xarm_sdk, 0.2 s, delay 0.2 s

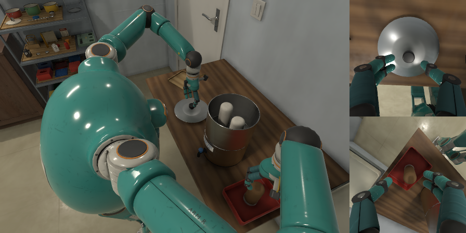R 379 -344 186, 0 0 -100, -68 73 0, 66, tips 0 -42 145, 12 41 147, -12 41 147. L 400 198 78, 0 0 -100, 0 -100 0, 54, tips 0 36 145, 12 -35 146, -12 -35 146. Base. Camera 56 -470 770, 24 63 -74, 93 -38 -3
right.set_servo_cartesian([379.4, -343.8, 186.2, 180.0, -0.2, -137.0])
right.set_gripper_position(444)
right.move_thumb(0.0, -42.0, 145.3)
right.move_index(11.5, 40.7, 146.5)
right.move_middle(-11.5, 41.3, 146.7)
left.set_servo_cartesian([400.4, 198.5, 78.1, 179.9, 0.2, 0.0])
left.set_gripper_position(364)
left.move_thumb(0.0, 36.3, 145.4)
left.move_index(11.5, -34.8, 146.3)
left.move_middle(-11.5, -34.8, 146.3)
base.move(0.0, 0.0, 0.0)

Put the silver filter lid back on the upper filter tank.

right.set_servo_cartesian([379.2, -343.7, 185.9, 179.9, -0.2, -137.0])
right.set_gripper_position(445)
right.move_thumb(0.0, -42.3, 145.3)
right.move_index(11.5, 41.1, 146.5)
right.move_middle(-11.5, 41.5, 146.8)
left.set_servo_cartesian([401.1, 198.2, 60.1, 179.9, 0.0, 0.0])
left.set_gripper_position(366)
left.move_index(11.5, -35.1, 146.3)
left.move_middle(-11.5, -34.7, 145.7)
base.move(-0.1, 0.0, 0.0)
